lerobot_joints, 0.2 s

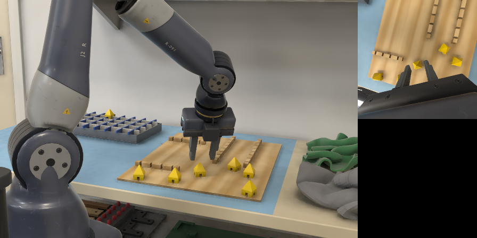R joints 45 19 109 32 50 -95, 381 -195 861, 37 20 -90, 48 -88 0, 36. Torso joints 382. Base. Camera -534 -448 1171, 92 31 -23, 33 -94 2
{"j1.pos": 45.4, "j2.pos": 18.8, "j3.pos": 108.5, "j4.pos": 32.3, "j5.pos": 50.1, "j6.pos": -94.8, "grip.pos": 33, "t1.pos": 382.0, "forward.pos": 0.0, "left.pos": 0.0, "turn_left.pos": 0.0}

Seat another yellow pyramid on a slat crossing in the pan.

{"j1.pos": 45.2, "j2.pos": 19.2, "j3.pos": 108.9, "j4.pos": 32.5, "j5.pos": 49.4, "j6.pos": -95.0, "grip.pos": 33, "t1.pos": 382.0, "forward.pos": -0.2, "left.pos": 0.1, "turn_left.pos": 0.0}
